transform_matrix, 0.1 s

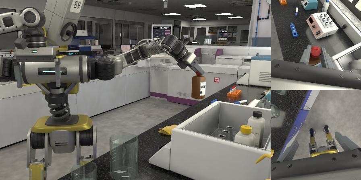R 341 2 270, 0 0 -100, 0 -100 0, 110. L 103 662 267, -14 76 -64, 98 19 0, 28. Camera 1130 209 416, -97 14 -22, 14 99 0
right matrix: 1.000 -0.001 0.000 0.341 -0.001 -1.000 0.001 0.002 0.000 -0.001 -1.000 0.270; gripper: 0.110
left matrix: -0.121 0.982 -0.143 0.103 0.624 0.187 0.759 0.662 0.772 0.003 -0.636 0.267; gripper: 0.028

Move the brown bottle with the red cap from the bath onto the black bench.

right matrix: 1.000 -0.001 0.001 0.341 -0.001 -1.000 0.001 0.002 0.001 -0.001 -1.000 0.270
left matrix: -0.196 0.952 -0.234 0.076 0.611 0.305 0.730 0.655 0.767 -0.001 -0.642 0.229; gripper: 0.000
